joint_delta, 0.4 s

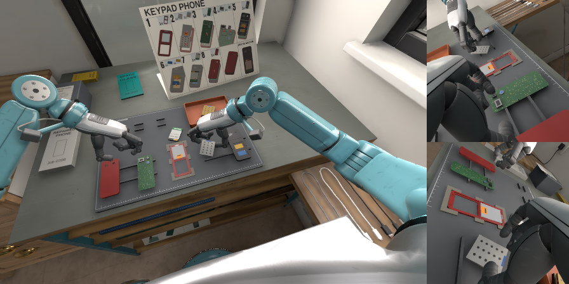R joints 40 34 -38 110 69 -72 -16, 444 -89 29, -7 15 -99, 42 90 11, 26, tips 16 18 107, 17 75 108, 6 43 74. L joints 56 29 -39 83 91 -99 -42, 449 147 55, -35 0 -94, -1 100 0, 29, tips 16 -17 107, 16 -77 107, 6 -43 74. Torso joints 295. Base. Camera 143 -20 480, 56 -16 -81, -28 -96 0

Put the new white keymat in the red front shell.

R487497494488493516485501t500500500i500500500m500500499 L500500500500500500500499t500500500i500500500m500500500
